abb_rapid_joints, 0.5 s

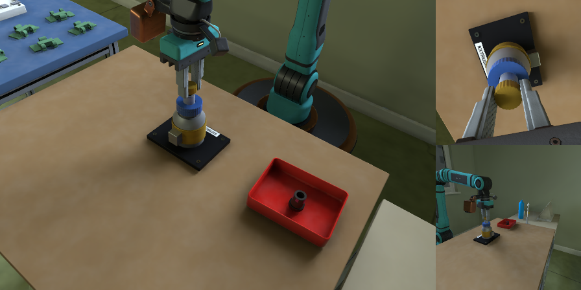R joints 0 4 95 0 80 92, 700 0 156, 0 0 -100, 100 -4 0, 28. Camera 1126 356 563, -59 -38 -72, -60 80 7
MoveAbsJ [0.0,4.1,95.5,0.0,80.2,92.4], vmax, fine, tool0;
g_MoveTo 28.4;

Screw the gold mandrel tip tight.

MoveAbsJ [0.0,4.1,95.5,-0.2,80.1,162.4], vmax, fine, tool0;
g_MoveTo 0.4;
